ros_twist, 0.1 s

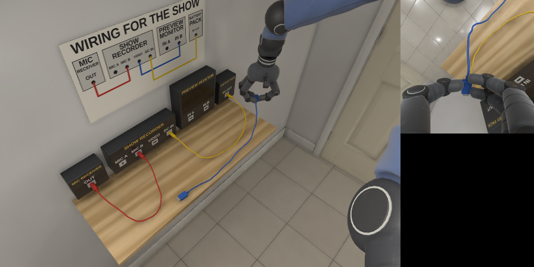R 345 -819 177, 6 -10 -99, 99 16 4, 10, tips 0 -19 159, 15 10 161, -15 17 161. Base. Camera 351 42 850, 17 -67 -72, -97 -25 0

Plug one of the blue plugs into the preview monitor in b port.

twist: {linear: {x: 0.062, y: 0.031, z: -0.029}, angular: {x: 0.02, y: -0.02, z: 0.46}}
gripper: {position: 0.000}
thumb: {thumb_x: 0.000, thumb_y: 0.000, thumb_z: 0.000}
index: {index_x: 0.000, index_y: 0.000, index_z: 0.000}
middle: {middle_x: 0.000, middle_y: 0.000, middle_z: 0.000}
cmd_vel: {linear: {x: 0.000, y: 0.000}, angular: {z: 0.00}}
